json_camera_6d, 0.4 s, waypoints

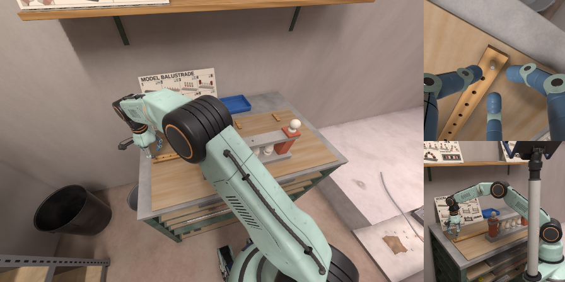R -278 50 690, 1 65 76, -25 -74 63, 32, tips 0 -24 146, 20 12 146, -21 12 147. Base. Head -14 50. Camera 646, 0 -64 -77
{"arm": {"position": [-0.278, 0.050, 0.690], "rotation": [-0.969, 0.191, -0.155, -0.246, -0.739, 0.627], "gripper": 0.032, "thumb": [0.000, -0.024, 0.146], "index": [0.020, 0.012, 0.146], "middle": [-0.021, 0.012, 0.147]}, "base": [0.000, 0.000, 0.000], "head": [-0.244, 0.872]}

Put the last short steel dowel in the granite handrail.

{"arm": {"position": [-0.278, 0.078, 0.723], "rotation": [-0.969, 0.189, -0.158, -0.246, -0.741, 0.624], "gripper": 0.032, "thumb": [0.000, -0.024, 0.146], "index": [0.020, 0.012, 0.146], "middle": [-0.021, 0.012, 0.147]}, "base": [0.000, 0.000, 0.000], "head": [-0.244, 0.873]}
